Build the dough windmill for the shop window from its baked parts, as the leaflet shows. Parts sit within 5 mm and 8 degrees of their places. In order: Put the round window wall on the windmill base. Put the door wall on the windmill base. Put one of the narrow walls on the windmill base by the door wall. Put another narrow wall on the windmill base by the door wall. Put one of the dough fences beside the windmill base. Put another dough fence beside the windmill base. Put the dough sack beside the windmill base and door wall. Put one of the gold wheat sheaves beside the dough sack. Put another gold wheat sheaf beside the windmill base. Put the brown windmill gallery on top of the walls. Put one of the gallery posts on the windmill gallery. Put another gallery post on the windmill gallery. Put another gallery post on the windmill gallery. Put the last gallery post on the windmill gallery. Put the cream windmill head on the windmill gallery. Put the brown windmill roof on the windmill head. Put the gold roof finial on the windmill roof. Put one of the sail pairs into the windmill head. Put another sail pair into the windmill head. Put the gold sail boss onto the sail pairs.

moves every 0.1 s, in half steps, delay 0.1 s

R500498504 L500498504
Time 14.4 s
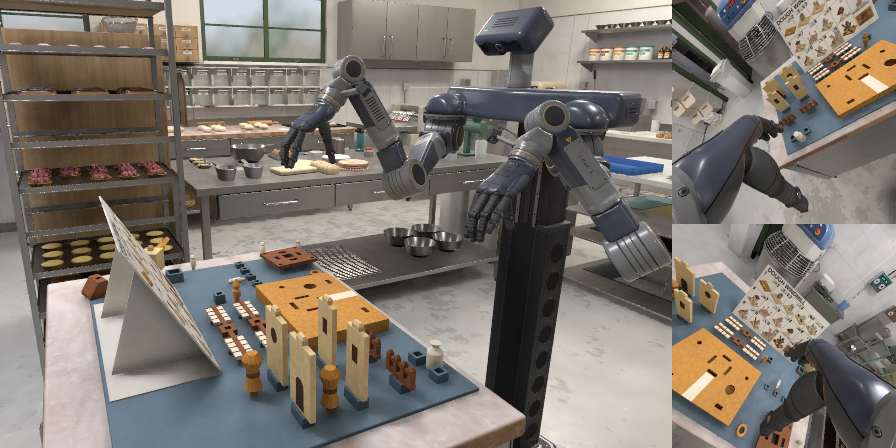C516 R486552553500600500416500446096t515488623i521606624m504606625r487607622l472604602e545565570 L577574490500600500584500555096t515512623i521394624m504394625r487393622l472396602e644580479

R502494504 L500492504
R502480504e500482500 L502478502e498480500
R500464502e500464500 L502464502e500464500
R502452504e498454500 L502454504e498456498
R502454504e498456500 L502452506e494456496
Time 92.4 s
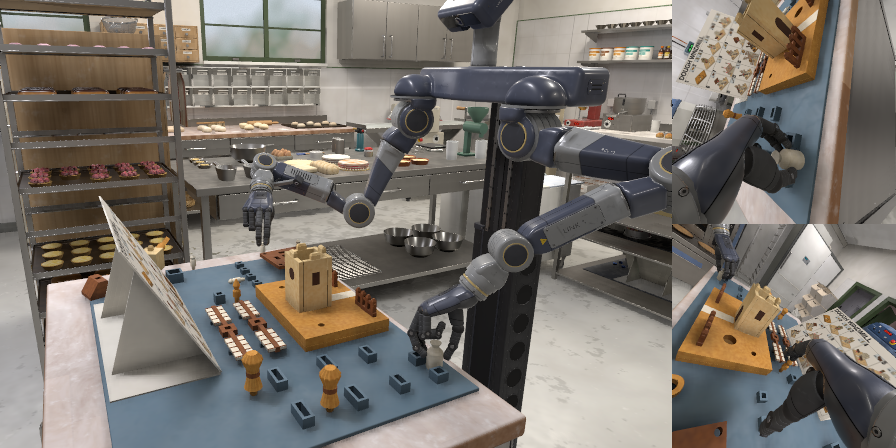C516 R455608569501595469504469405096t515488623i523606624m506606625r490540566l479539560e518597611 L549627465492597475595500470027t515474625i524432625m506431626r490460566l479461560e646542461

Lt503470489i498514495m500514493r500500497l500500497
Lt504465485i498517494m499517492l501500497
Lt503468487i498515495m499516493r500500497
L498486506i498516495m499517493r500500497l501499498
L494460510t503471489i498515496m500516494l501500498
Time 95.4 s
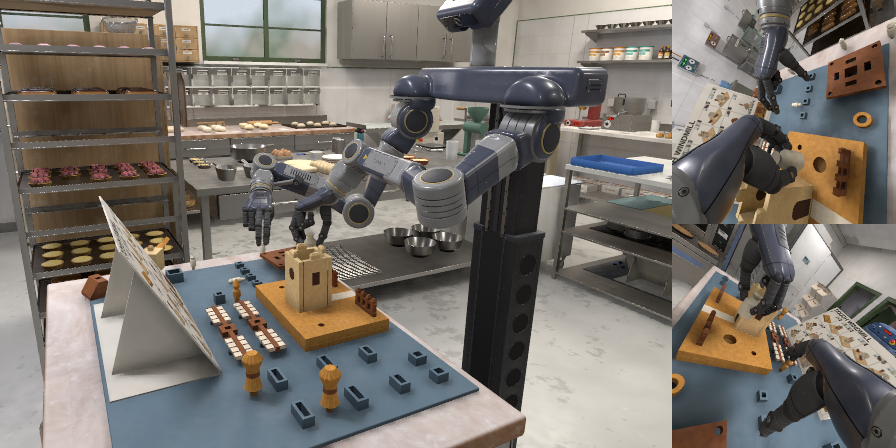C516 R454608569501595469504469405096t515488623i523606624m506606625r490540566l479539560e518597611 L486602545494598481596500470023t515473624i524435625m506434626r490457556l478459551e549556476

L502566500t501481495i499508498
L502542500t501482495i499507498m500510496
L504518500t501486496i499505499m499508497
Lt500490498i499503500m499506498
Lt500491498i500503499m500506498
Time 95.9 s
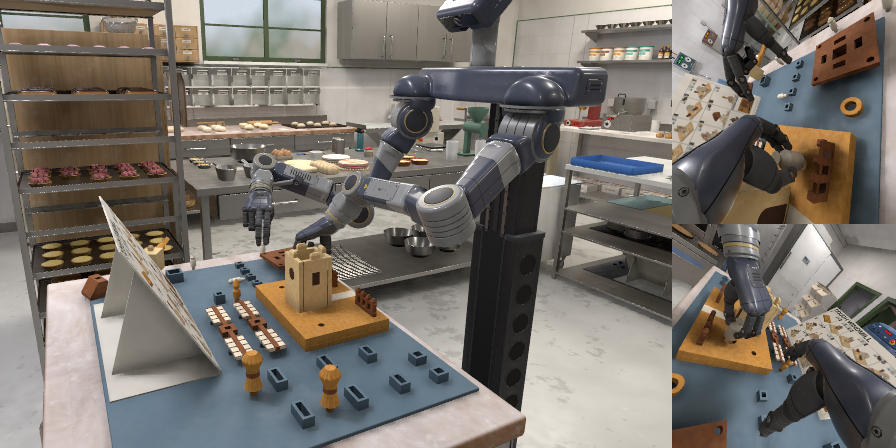C516 R454608569501595469504469405096t515488623i523606624m506606625r490540566l479539560e518597611 L486618545494598481596500470024t515473624i524435625m506434626r490457556l478459551e552564477

hold
Lt500491498
hold
L502498496t500490498
hold
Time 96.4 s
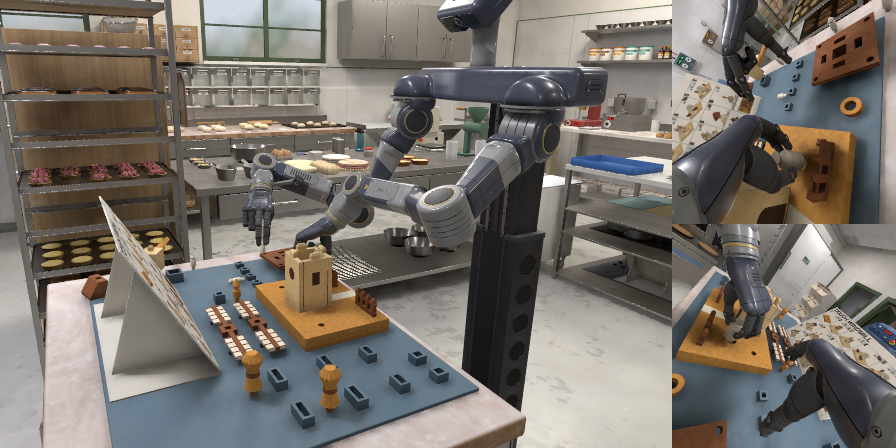C516 R454608569501595469504469405096t515488623i523606624m506606625r490540566l479539560e518597611 L486618545494598481596500470024t515474625i524435625m506433626r490457556l478459551e552564477

L504498498
hold
hold
L500500500498500498500
L500500500496500498500
L500500500496500500500
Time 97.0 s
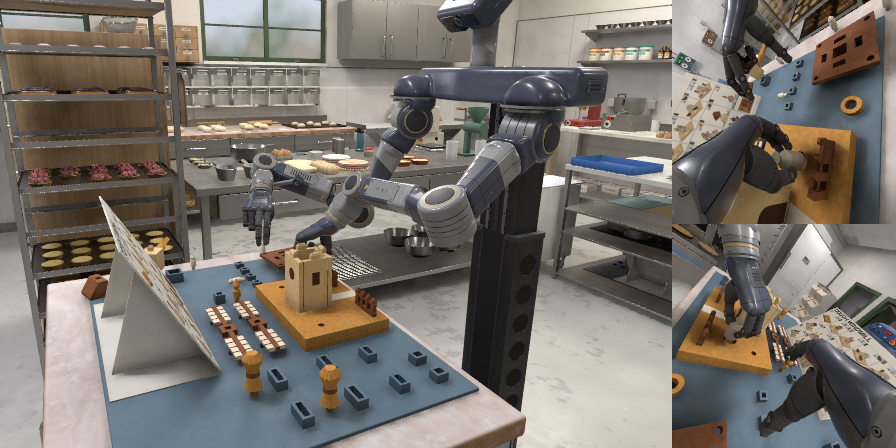C516 R454608569501595469504469405096t515488623i523606624m506606625r490540566l479539560e518597611 L486618544494598480595500470024t515474625i524435625m506433626r490457556l478459551e552563477

L500502502496500500500
L500508502
L502512500
L504516498
L502518498500500500500
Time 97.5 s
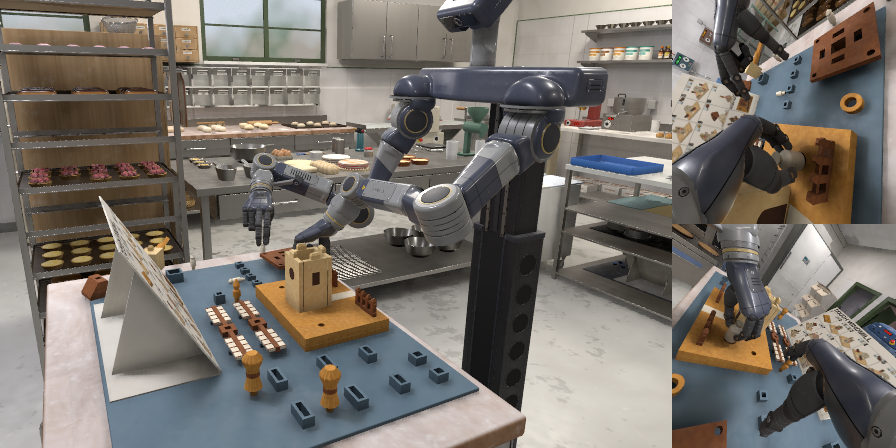C516 R454608569501595469504469405096t515488623i523606624m506606625r490540566l479539560e518597611 L486620545495597478595498470024t515474625i524435625m506433626r490457556l478459551e551564478

L502518500
L504516500t501489498
L504510500
hold
hold
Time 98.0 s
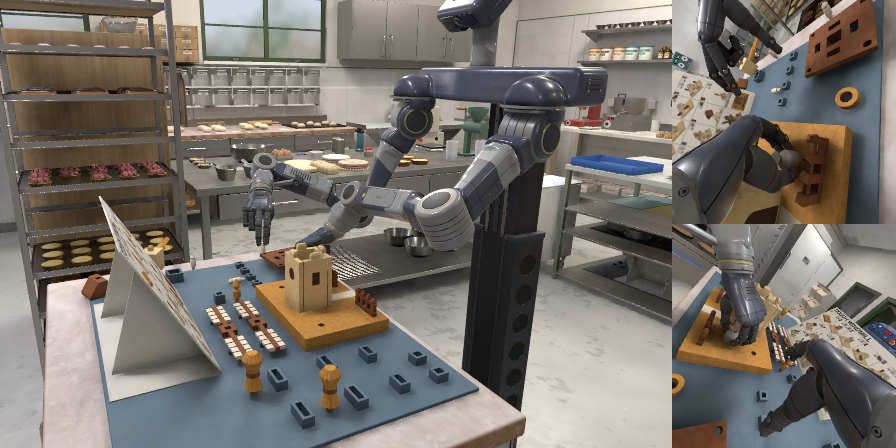C516 R454608569501595469504469405096t515488623i523606624m506606625r490540566l479539560e518597611 L486624544495597478595498470024t515474625i524435625m506434626r490457556l478459551e552566479

R494498516 Lt501495499i499501500m500503499
R484498532 Lt500501500i500501500m500501500
R476498544 Lt500502500i500499500m500499500
R476500548 L502496500t500503500i500497500m500497500
R480498544 L504476504t500503500i500496500m500496500e490484500
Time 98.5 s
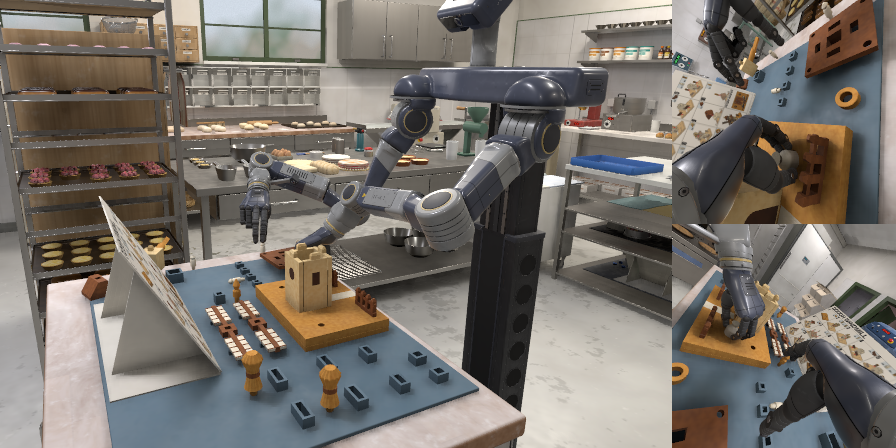C516 R451608575501595469504469405096t515488623i523606624m506606625r490540566l479539560e515596612 L486624544495597478595498470027t515476625i524435625m506433626r490457556l478459551e552566479

R486498534 L504452510t500507500i500492500m500492500r500501502l500501502
R492498518 L504432506i500492500r500504503l501503503
L504418498r500501505l500502505
L500408486t500501499r500501503l500501503e490452484
L498402476r500499505l500500502e492446480
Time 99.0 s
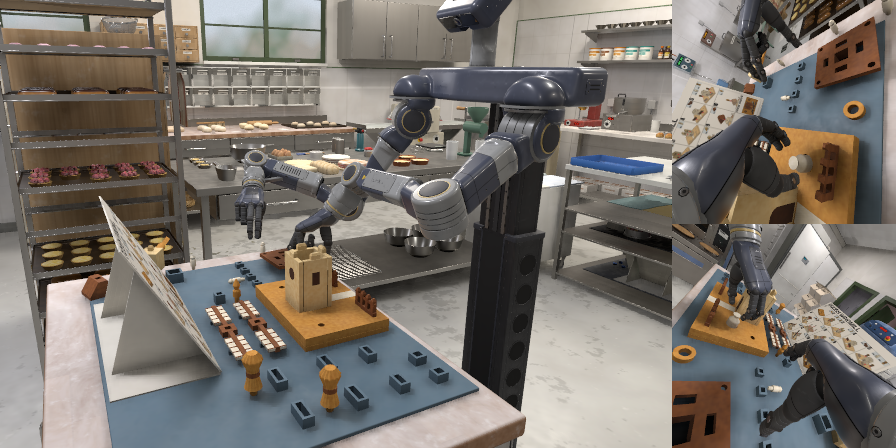C516 R447608583502595469504469405096t515488623i523606624m506606625r490540566l479539560e512593615 L486610545495597478595498470043t515483625i524425625m506424626r490460559l479461554e549560478

L498400472l501500502e496448480
R504498500 L498402470e500452480
L496406462r500500502l501500502e504452480
L494416450l500500502e514460474
L490444428e530474464
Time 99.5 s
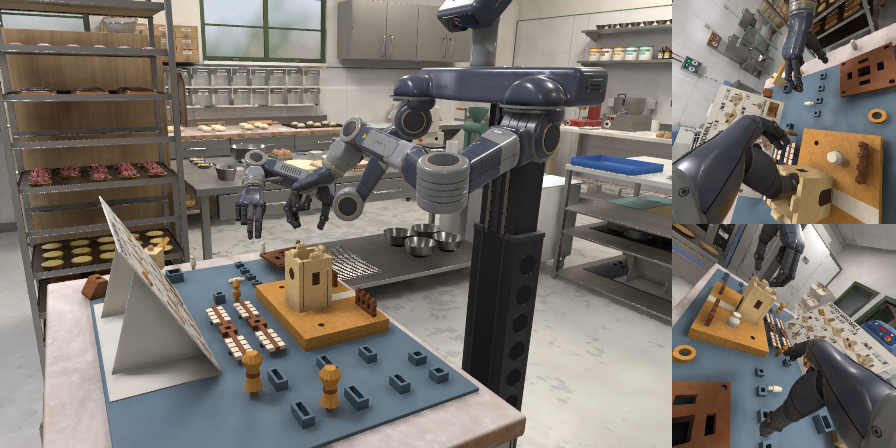C516 R447608583501595469504469405096t515488623i523606624m506606625r490540566l479539560e512593615 L485584538495597478595498470043t515483624i524424625m506424626r490459564l479461558e549546472

L486476410498500500500r500501501
L484506404498500502500
L484528404
L484538406
L486540408e546522476
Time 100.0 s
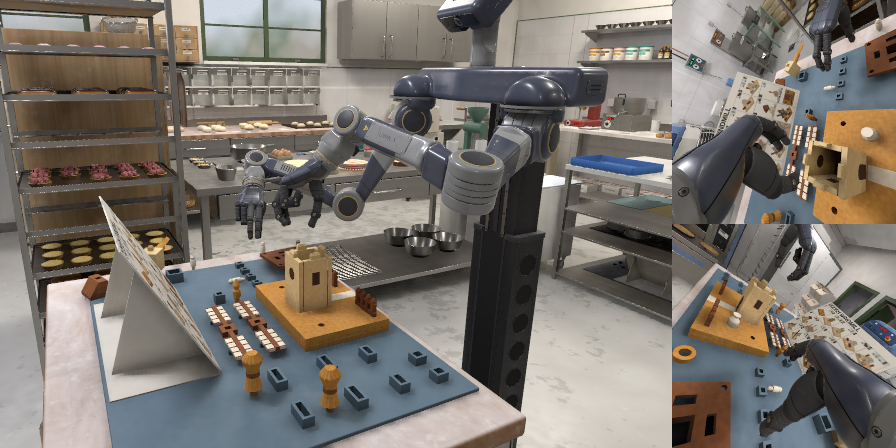C516 R447608583501595469504469405096t515488623i523606624m506606625r490540566l479539560e512593615 L480580514494597477595498470043t515483624i524424625m506424626r490460566l479461559e560545462

L486540408e542518480
L486538408498500502500e538518484
L486538408
L484538408
R502498500 L484538408500500502500
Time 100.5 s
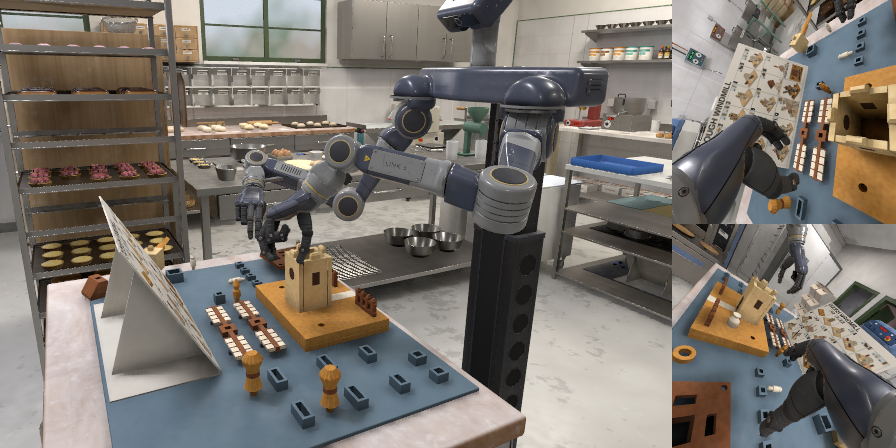C516 R447608583501595469504469405096t515488623i523606624m506606625r490540566l479539560e512593615 L475591489494597476595499470043t515483624i524424625m506424626r490460566l479461559e572551457

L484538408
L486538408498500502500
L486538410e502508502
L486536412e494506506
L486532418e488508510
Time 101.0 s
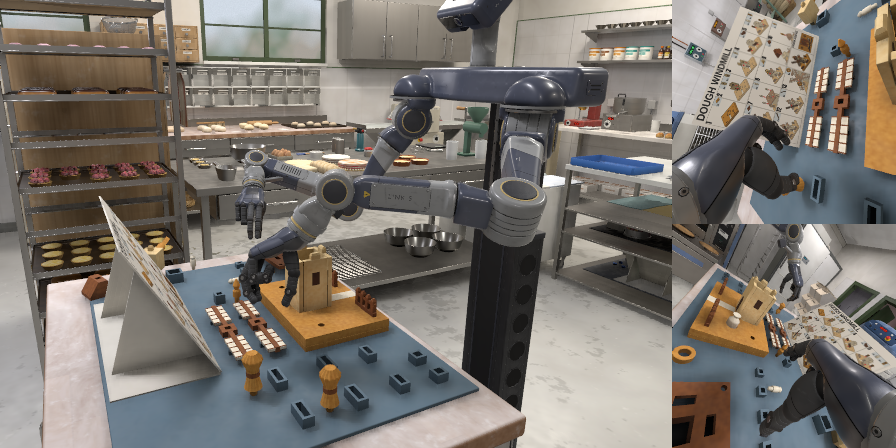C516 R447608583501595469504469405096t515488623i523606624m506606625r490540566l479539560e512594615 L470602463493597476595499470043t515483624i524424625m506424626r490460566l479461559e575556457

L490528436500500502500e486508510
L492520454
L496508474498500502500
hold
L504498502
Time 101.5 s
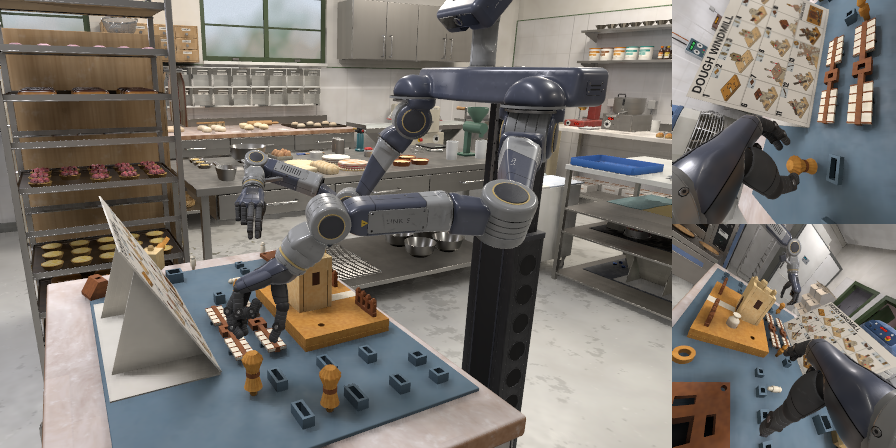C516 R447608583501595469504469405096t515488623i523606624m506606625r490540566l479539560e512593615 L467609447492597476595500470043t515483624i524424625m506424626r490460566l479461559e572557458

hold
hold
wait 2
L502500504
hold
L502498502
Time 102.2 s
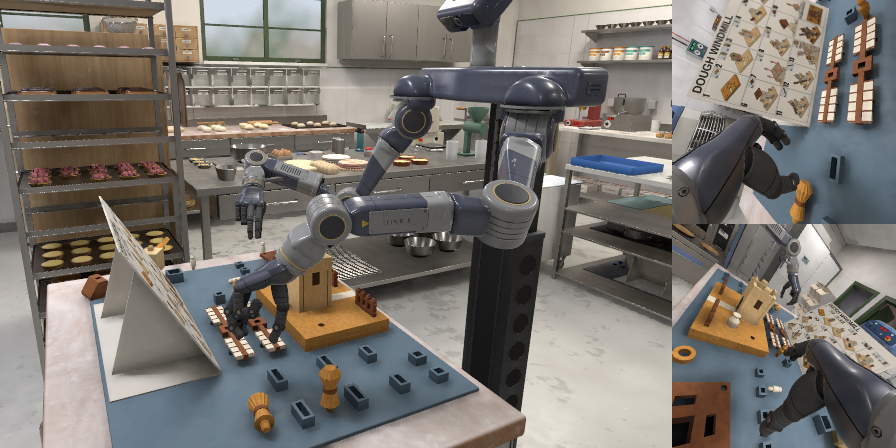C516 R447608583501595469504469405096t515488623i523606624m506606625r490540566l479539560e512593615 L467609447492597475595500470043t515483624i524424625m506424626r490460566l479461559e573557458

hold
hold
L502504500494494500500t500508500i500491500m500491499
L502510496488486500500t500509500
L502514492484480500500
L504518490482478500500m500498500
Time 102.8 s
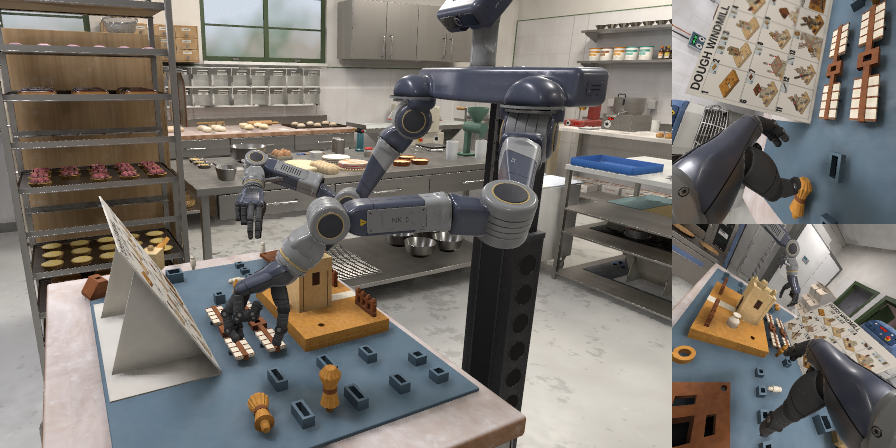C516 R447608583501595469504469405096t515488623i523606624m506606625r490540566l479539560e512593615 L467610446494595469597498477058t515490624i524416625m506416625r490460566l479461559e573557458

L502520490480476502500
L502522490478474500500
L502522490478474500500
L502520490478474500500
L502520488478474500500e468504520
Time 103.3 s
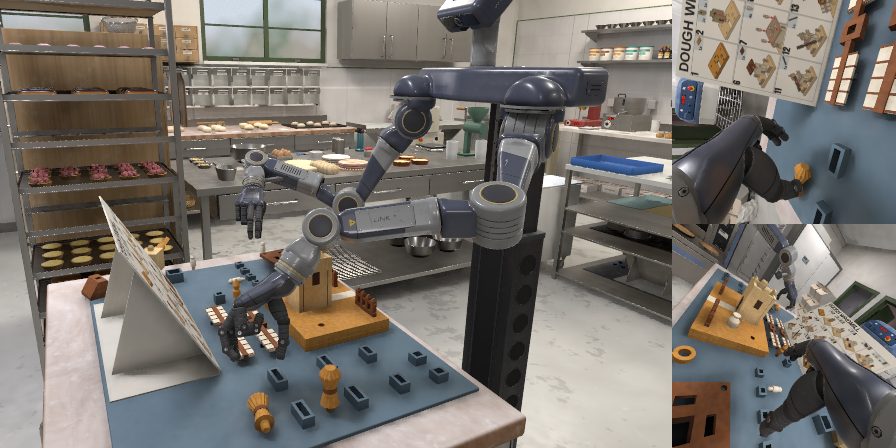C516 R447608583501595469504469405096t515488623i523606624m506606625r490540566l479539560e512593615 L467616442504587451600496501061t515492624i524415625m506415625r490460566l479461559e570558460

L500522488478474502500e464504524
L500520488478474502500
L502518490480476500500
L502514492484482500500
L502510494488486500500
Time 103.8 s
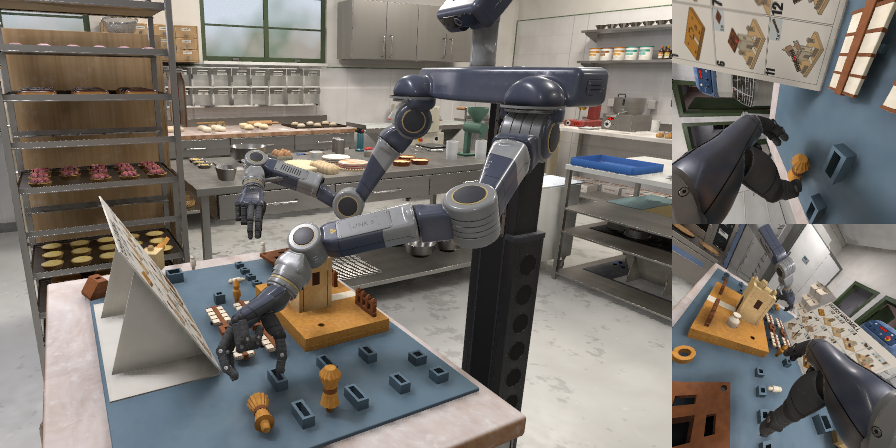C516 R447608583501595469504469405096t515488623i523606624m506606625r490540566l479539560e512593615 L468621439517576438597499525061t515492624i524415625m506415625r490460566l479461559e561560467

hold
L504500500498498500500
hold
hold
L506512486
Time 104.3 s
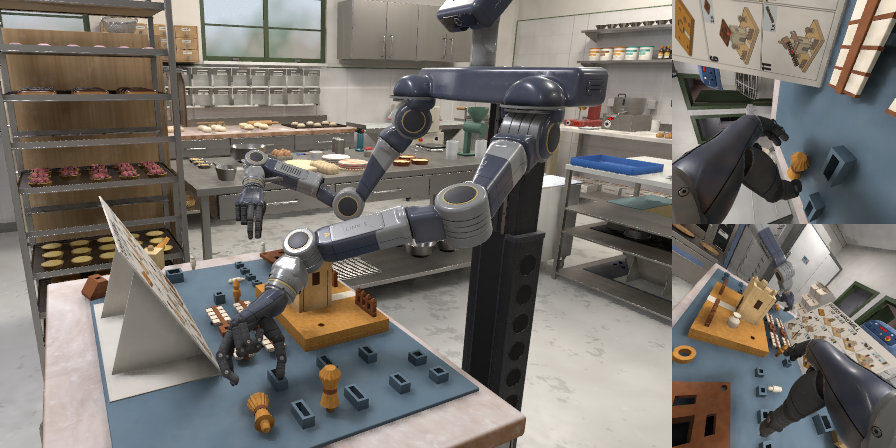C516 R447608583501595469504469405096t515488623i523606624m506606625r490540566l479539560e512593615 L468622438520574436596500529061t515492624i524415625m506415625r490460566l479461559e558561469

L508524472
L510530470
L510528474
L510522478
L508516484
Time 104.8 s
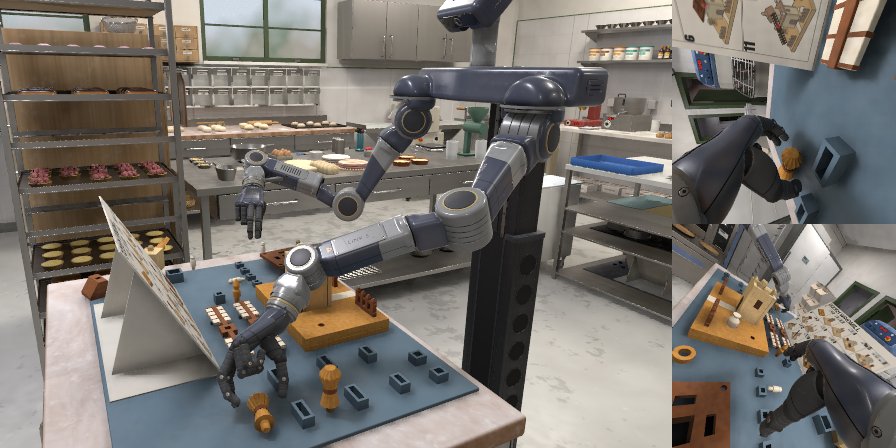C516 R447608583501595469504469405096t515488623i523606624m506606625r490540566l479539560e512593615 L469629431520574436596500529061t515492624i524415625m506415625r490460566l479461559e559563470

L506508492
hold
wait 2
Lt500490500i500509500m500508500
Lt500486500i500512500m500512500
Lt500487500i500512500m500512500
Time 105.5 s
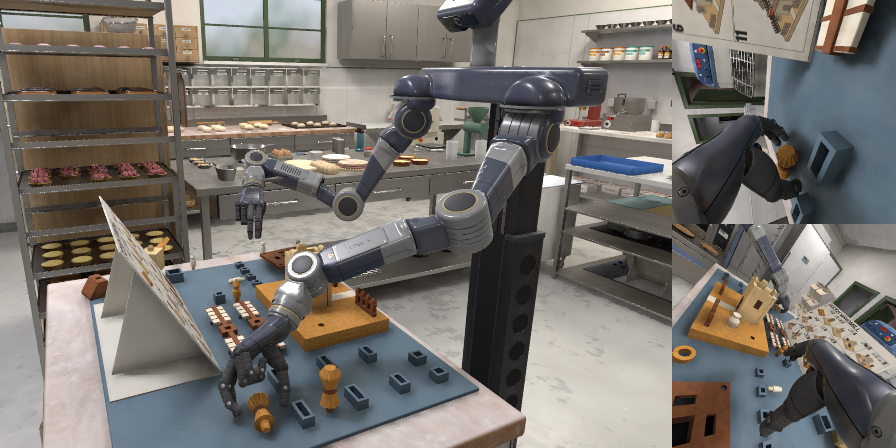C516 R447608583501595469504469405096t515488623i523606624m506606625r490540566l479539560e512593615 L470631429520574436596500529057t515490624i524417625m506417625r490460566l479461559e559564471

Lt500490500i500512500m500512500
Lt500491500i500505500m500507500
Lt500497500i500505500m500505500
Lt500502500i499501500m500501500
Lt501488497i498509498m500506498r500500499l500500499
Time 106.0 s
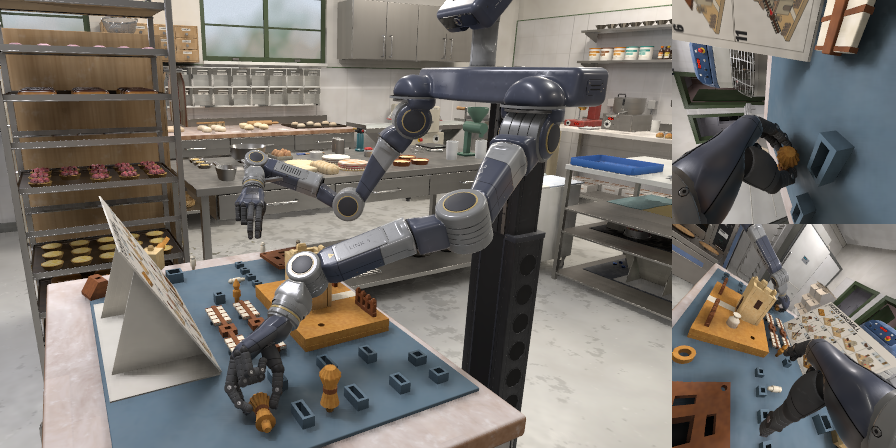C516 R447608583501595469504469405096t515488623i523606624m506606625r490540566l479539560e512593615 L470631429520574436596500529026t515474624i524432625m506433625r490460566l479461559e559564471

Lt502478493i498512496m499510496r500500497l501500497
Lt502484496i499508498m499506498
Lt501485496i499508498m500506498r500500497l501499497
Lt501484495i499509497m500507497r500500497l501499497
L502492502t501483495i499510497r500500497
